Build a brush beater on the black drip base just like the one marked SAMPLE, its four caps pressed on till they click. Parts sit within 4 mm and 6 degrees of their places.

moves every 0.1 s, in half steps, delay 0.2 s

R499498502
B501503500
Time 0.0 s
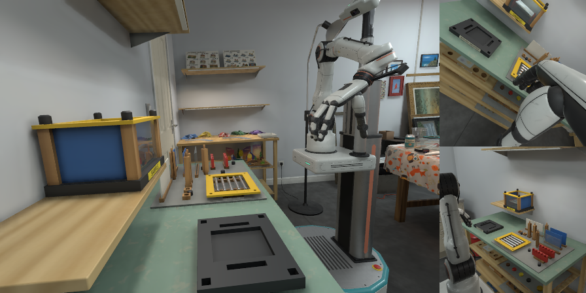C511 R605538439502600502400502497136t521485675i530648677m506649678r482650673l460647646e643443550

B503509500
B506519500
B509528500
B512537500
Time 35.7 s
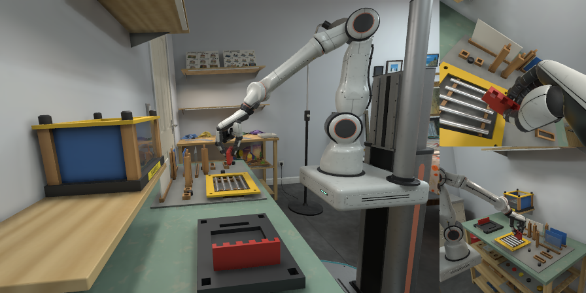C511 R507559486503600501402503520008t522553676i533583678m508582678r486561580l469560572e630443462

R496498452498516500500
R494498452500516500500
R495500454500518500500
R494500452498520500500
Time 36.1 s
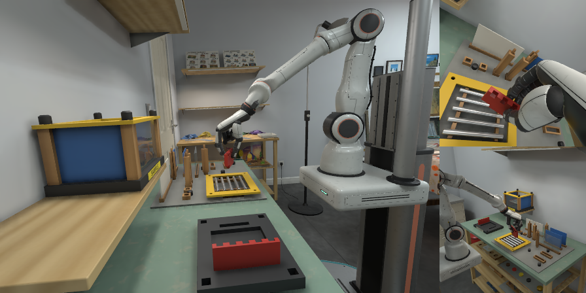C511 R506558475503600500405503531008t522553676i533583678m508582678r486561580l469560572e632443463

R496500442498524498500
R493500430500528498500
R490500425500532500500
R490500423500534500500
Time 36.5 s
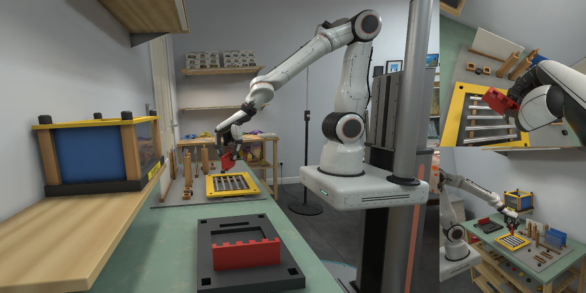C511 R505559466503600500410503544008t522553676i533583678m508582678r486561580l469560572e630443465

R492500420498532500500
R496500418498532498500
R498502418498532498500
R498502418498532498500
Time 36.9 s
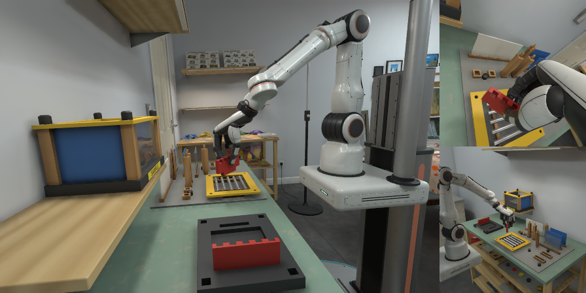C511 R502558447502600500426502567008t522553676i533583678m508582678r486561580l469560572e617442464

R500504422498534496500
R499504430498532496500
R499506434498532498500
R499508438498532498500
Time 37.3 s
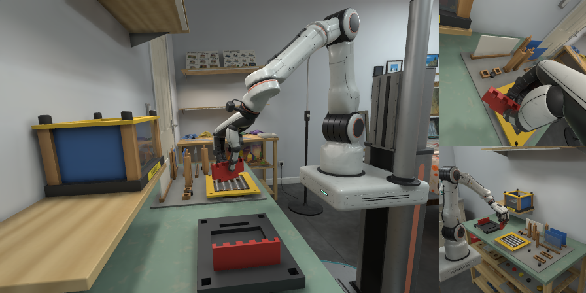C511 R501559431502600499446502584008t522553676i533583678m508582678r486561580l469560572e604444455

R499508436498534496500
R499508436498534496500
R501512432498532498500
R503514428496532498500
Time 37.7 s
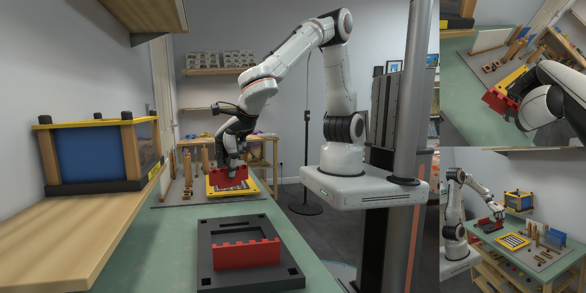C511 R500560419501600499465501594008t522553676i533583678m508582678r486561580l469560572e595447447

R502518422496528498500
R502522418498522498500
R505528427498514498500
R506534443
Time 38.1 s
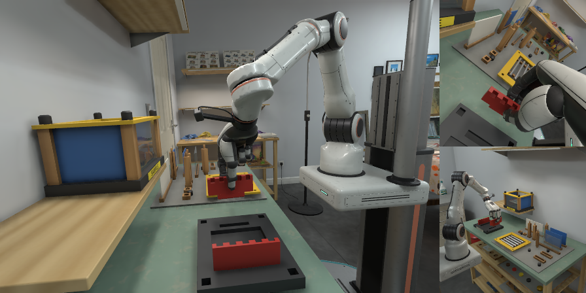C511 R500563402501600498491502600008t522553676i533583678m508582678r486561580l469560572e583457431

R503532464
R502526476
R501514490
Rt501524491i498487495
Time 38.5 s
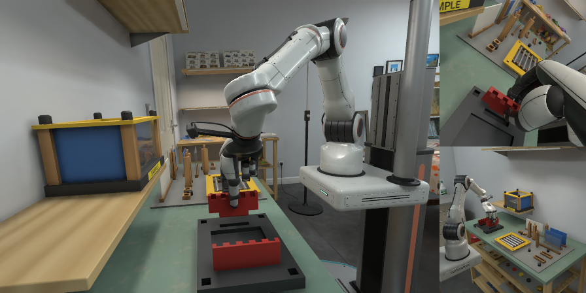C511 R501571390501600498495502600008t522553676i533583678m508582678r486561580l469560572e579463424

hold
hold
hold
hold
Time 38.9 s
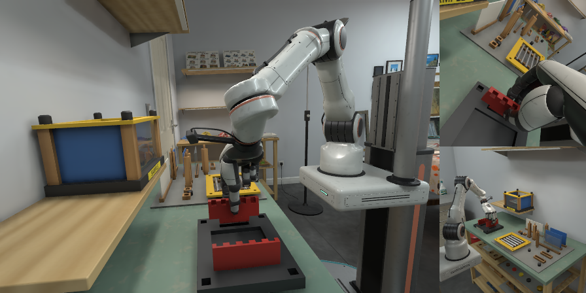C511 R501572389502600497495503600008t521553676i533582678m508582678r486561580l469560572e579463424

hold
R502498504
R502498506
hold
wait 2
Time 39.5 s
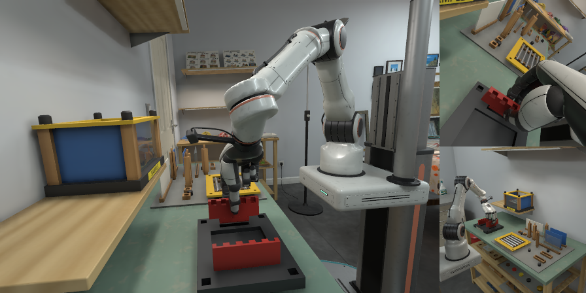C511 R501572390502600497495503600008t521553676i533582678m508582678r486561580l469560572e579463424

R502500502
R502504502
R502506502
R502506502
R502506502502498500500
